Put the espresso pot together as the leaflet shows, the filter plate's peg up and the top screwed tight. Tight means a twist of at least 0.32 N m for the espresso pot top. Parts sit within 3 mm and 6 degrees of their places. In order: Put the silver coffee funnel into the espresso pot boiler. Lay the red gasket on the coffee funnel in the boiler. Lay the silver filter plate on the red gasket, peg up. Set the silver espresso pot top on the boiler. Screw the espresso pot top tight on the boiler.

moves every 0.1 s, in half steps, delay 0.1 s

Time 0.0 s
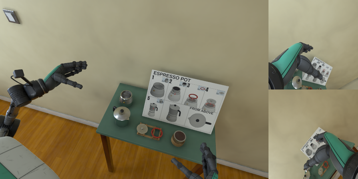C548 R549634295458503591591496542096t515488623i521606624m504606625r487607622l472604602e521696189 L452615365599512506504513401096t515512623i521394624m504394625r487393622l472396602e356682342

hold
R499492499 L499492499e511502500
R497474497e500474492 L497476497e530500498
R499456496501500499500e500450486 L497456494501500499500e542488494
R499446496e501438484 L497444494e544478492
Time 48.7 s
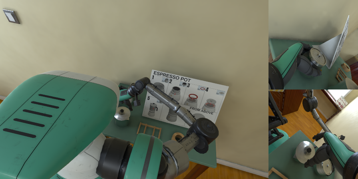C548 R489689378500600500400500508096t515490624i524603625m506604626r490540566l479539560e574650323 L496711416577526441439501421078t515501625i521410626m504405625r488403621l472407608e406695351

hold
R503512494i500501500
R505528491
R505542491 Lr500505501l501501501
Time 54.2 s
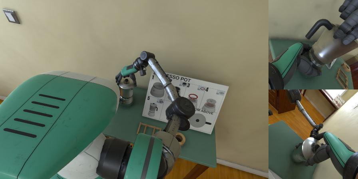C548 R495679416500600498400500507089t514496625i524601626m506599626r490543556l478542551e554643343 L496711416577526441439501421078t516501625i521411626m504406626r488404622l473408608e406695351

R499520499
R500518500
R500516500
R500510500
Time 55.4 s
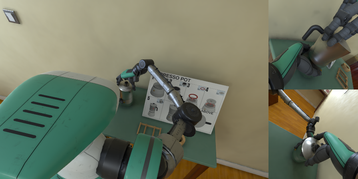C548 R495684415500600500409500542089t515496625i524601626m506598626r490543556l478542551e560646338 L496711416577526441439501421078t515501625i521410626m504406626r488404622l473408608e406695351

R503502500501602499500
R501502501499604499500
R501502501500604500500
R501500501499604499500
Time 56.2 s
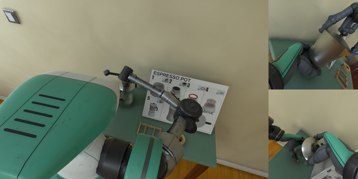C548 R495684416499600500525500597089t515496625i524601626m507598626r490543556l478542551e560641339 L496711416577526441439501421078t516501625i521410626m504405626r488404622l473408608e406695351

R500500500499604499500e415502545
R499502499499604499500e415478543
R499500496499602499500e412450540
R499500496497602500500e412436534 Li501510501r499505501l500501500
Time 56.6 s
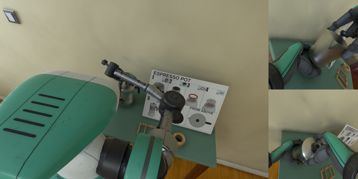C548 R495684416500600501582500557089t515495625i524600626m507598627r490543556l478542551e545640349 L496711416577526441439501421078t516501625i521410626m504406625r488404622l473408608e406695351

R500500497497602500500e406440526
R500500500500600500500e408466517
R499498499500590500500e417480509 Lr500504500l500499500
R500500497500576503500e429484507
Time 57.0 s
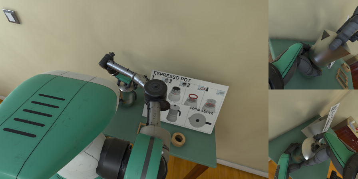C548 R495684416501600500600499490089t516495625i525600626m507598627r490543556l478542551e527629354 L496711416577526441439501421078t516501625i522411627m504406626r487404622l473408608e406695351

R500498497500558503500e445484502
R499498499501542501500e458492501
R499498499500522500500
hold
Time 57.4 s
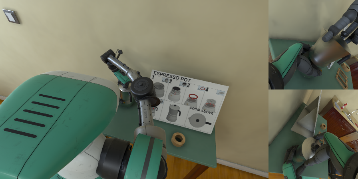C548 R495684416501600501589500454089t516495625i525600626m507598627r490543556l478542551e514627355 L496711416577526441439501421078t516501625i522411627m504406626r488404622l474407608e406695351

hold
R500500500t499516502i498490502m500493500
Rt499505501i499497501m500498500
Rt500499500i500501500m500501500 Li499509500l499501500
Rt500499500i500501500m500502500
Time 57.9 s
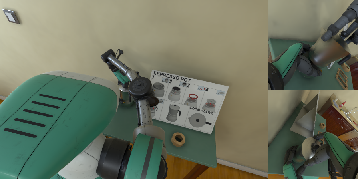C548 R495684416501600500588499453091t516494625i525602626m507598627r490543556l478542551e513627355 L496711416577526441439501421078t516501625i522411627m504406626r488404622l473407608e406695351

R499500499t500499500i500501500m500502500
Rm500503500
Rt499499500i499501500m500503500
hold
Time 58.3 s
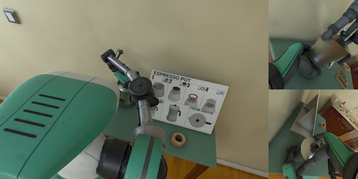C548 R495684415501600500588500453096t517490624i525603625m507601627r490543556l478542551e513627355 L496711416577526441439501421078t516501625i521411627m504406626r487404622l473408608e406695351

hold
Rt499501500
Ri500501500
hold
Rt499502501
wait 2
Rt499502500
hold
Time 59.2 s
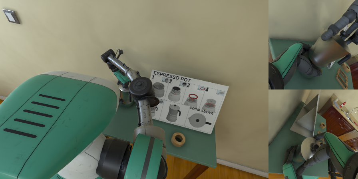C548 R495684415500600500588500453096t516490624i524604625m507602627r490543556l478542551e513627355 L496711416577526441439501421078t516501625i521411627m504406626r487404622l473408608e406695351

Lm500506500r501505501l499499500
hold
hold
Rt499503500 Lr500504500
hold
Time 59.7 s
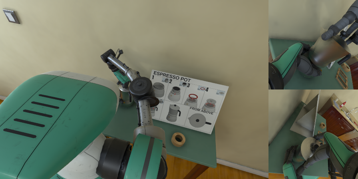C548 R495684415500600500588500453096t516490623i524604625m507602627r490543556l478542551e513627355 L496711416577526441439501421078t516501625i521411627m504406626r488404622l472407608e406695351

Rt498500499 Ll500502501
Rt498498499
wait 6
Rt500500501
hold
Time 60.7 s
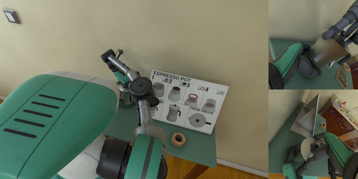C548 R495684415500600500588500453096t514487621i524604625m507602627r490543556l478542551e513627355 L496711416577526441439501421078t516501625i521411627m504406626r488404622l472408608e406695351

hold
Rt501502501
Rm500501500r500499502l500499501
Ri500501500m500502499r500498504l500499504
Rr500498504
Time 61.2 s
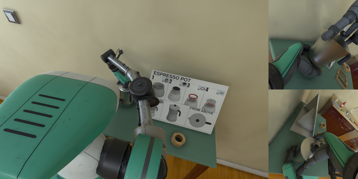C548 R495684415500600500589500453096t515488622i524604625m507603627r490543557l478541551e513627355 L496711416577526441439501421078t516501625i521411627m504406626r488404622l472408608e406695351

Rt500501501l501499503
Rr500500501
hold
hold
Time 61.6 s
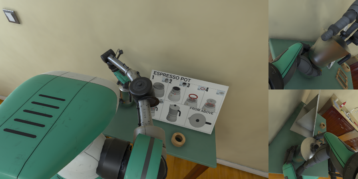C548 R495684415500600500589500453096t515489623i524604625m507604626r490541560l479540555e513627355 L496711416577526441439501421078t516501625i521411627m504406626r488404622l472408608e406695351

hold
R500498500
R499486501e494482497
R497474503500496500500
R497466503500486500500m500501500r500500501l500500501
R499470501499472501500t500499500r500500502l500500502
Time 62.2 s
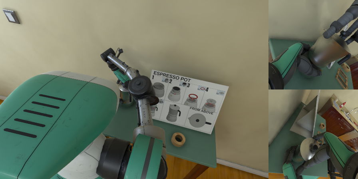C548 R495682416501600500589500454096t515489623i524604625m507604626r490541560l479540555e513624355 L496711416577526441439501421078t516501625i521411627m504406626r488404622l472408608e406695351

R501480501499454501500i500502500m499502500e549490498
R500492500500436500500r500500502l500500502e565500499
R500498503501414501500m500501499r500500502
R500498503501398501500r500500502l500500502e586464483
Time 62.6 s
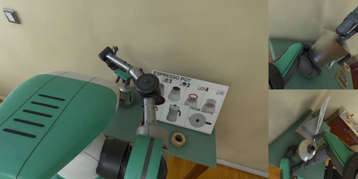C548 R494678416500600500598500482096t515488623i524604625m506606626r490541563l478540557e521622354 L496711416577526441439501421078t516501625i521411627m504406626r488404622l472408608e406695351

R501496501500388500500r500500502
R500500500501386499500l501500501
R500498500500386500500r500499501
R500500500500386500500r500499501
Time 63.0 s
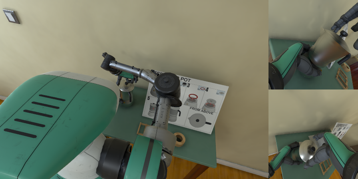C548 R494677416500600500585500553096t515488623i524605624m507606625r490541565l478540559e539616349 L496711416577526441439501421078t515501625i521411627m504406626r488404622l472408608e406695351

R500498500500386500500
R500500500499386501500e587514450
R501500501499386501500
R501502501500386503500 Lr500505501l501501500
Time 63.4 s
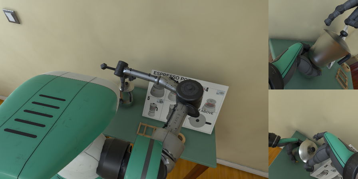C548 R494677416501600500521500598096t515488623i524605624m507606625r490540566l479540559e557617341 L496711416577526441439501421078t516501625i521411627m504406626r488404622l472408608e406695351

R503504500500392503500e545534471
R503502503500400503500
R500500503499406501500
R500498503499406501500 Lr500504500
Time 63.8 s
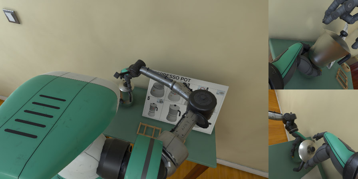C548 R494678415501600500449501586096t515488623i524605624m507606625r490540566l479540559e566623334 L496711416577526441439501421078t516501625i521411627m504406626r488404622l473408608e406696351

R500502500497402503500e474564525
R500504500497394503500
R500504500499388501500
R497504500499384501500
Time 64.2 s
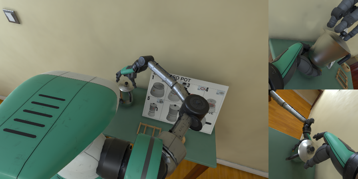C548 R495677416501600500407501536096t515488623i524605624m507606625r490540566l479540559e561633339 L496711416577526441439501421078t515501625i521411627m504406626r487404622l473408608e406695351

R497500500499390501500e388494562
R496500499497404500500
R499502499499424499500
R499514499499448499500
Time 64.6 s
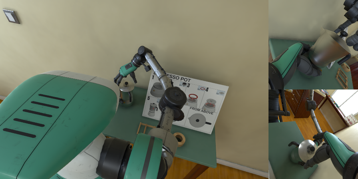C548 R494677416499600500407499463096t515488623i524605624m507606625r490540566l479540559e542634350 L496711416577526441439501421078t515501625i521411627m504406626r488404622l473408608e406695351

R501526499500468497500
R503534500500482497500i499501500
R501530501
R499518501
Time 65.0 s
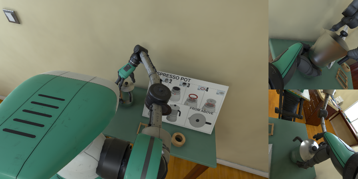C548 R494682416499600500420500439096t515488623i524606624m507606625r490540566l479540559e529635354 L496711416577526441439501421078t515501625i521411627m504406626r488404622l473408608e406695351

R499504501501498499500 Lr501505501l499501501
R500500500
R500498500500500500500t500504501i500496501m500495500
Rt500509501i500490501m500490500 Lt499476500r500504500
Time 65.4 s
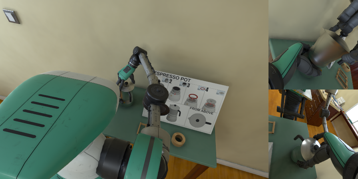C548 R494684416500600500422500438096t515488623i523606624m507606625r490540566l479540559e527635354 L496711416577526441439501421078t515501625i521411627m504406626r488404622l472407608e406695351

R500500500m500488500
Rt500504502i500497501m500498501
Rt500513504i500495502m500497501r500500497l500500498
Rt500524504i500490502m500493500
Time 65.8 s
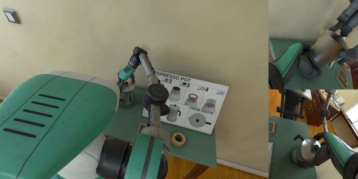C548 R494684416500600500421500438091t515492624i523599625m507597625r490540566l479540559e527636354 L496711416577526441439501421078t515501625i521411627m504406626r488404622l472408608e406695351

Rt501526504i499488502m500491500r500500497l500500497
Rt501527503i499487501m500489499r500500497
Ri499487501r500500497l501501498
Rr500500497l501501498
Rr500500497l500501498
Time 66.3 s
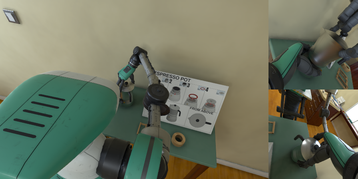C548 R494684416500600501421501438088t515493625i524597626m507596625r490540561l479540555e528635354 L496711416577526441439501421078t516501625i521411627m504406626r488404622l472408608e406695351

hold
R500500500499510501500r500501497l500500498
R500500500500524500500
R500500500500542500500l500501498e575504483
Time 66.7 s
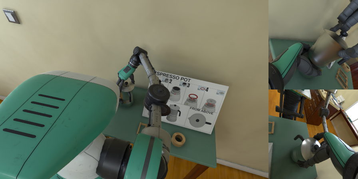C548 R494684416500600500419501442088t515493625i524597625m507596625r490541558l479541553e529636354 L496711416577526441439501421078t515501625i521411627m504406626r488404622l472408608e406695351

R500500500499558501500
R500500500499576501500m499489500r499501499
R500500500501592501500e609506450
R500500500501600501500
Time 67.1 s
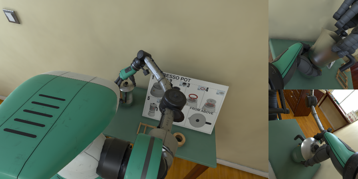C548 R494684416501600500402501481088t515494625i524597625m507597625r490542556l478542551e545637349 L496711416577526441439501421078t515501625i521411627m504406626r488404622l472408608e406695351

R500498500501604501500
R499498501501602501500e566470455
R499498501501598501500
R499498501501594501500
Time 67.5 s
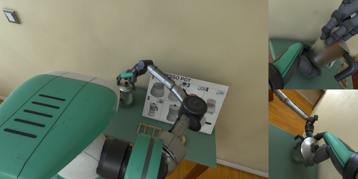C548 R494684416501600500413501549088t515494625i524598625m506597625r490542556l478542551e562634338 L496711416577526441439501421078t515501625i521411627m504406626r488404622l472407608e406695351

R499498501500592503500t502525503i498487502m500489500r500501500
R499498501500592503500e501472496
R499496501501598501500
R499496501501602499500
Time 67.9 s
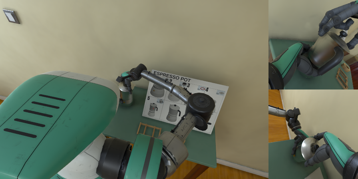C548 R494684416500600499458500591088t515494625i523598625m506597625r490542556l478542551e566627335 L496711416577526441439501421078t515501625i521411627m504406626r488404622l472407608e406695351

R499496501501604499500
R497496503500606500500
R497496503501606499500
R497496500501606499500e422496547
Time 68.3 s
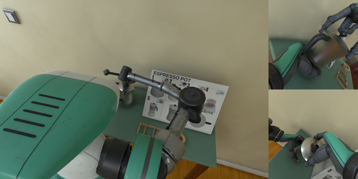C548 R494685416499600499528501596088t514494625i523598626m506597625r490543556l478542551e559625340 L496711416577526441439501421078t515501625i521411627m504406626r488404622l472407608e406695351

R497496500501604499500
R497496500499606499500e409498540
R499496499499606499500t504525503
R499496499499606499500e404508530
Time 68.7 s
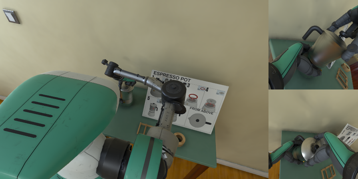C548 R494685416499600500584501555088t514494625i523598626m506597625r490543556l478542551e543625349 L496711416577526441439501421078t516501625i521410627m504406626r488404622l472407608e406695351

R497496497499604499500
R497496497499600499500e404514519
R499496496496590499500e412510510
R499496496497576500500e422498506
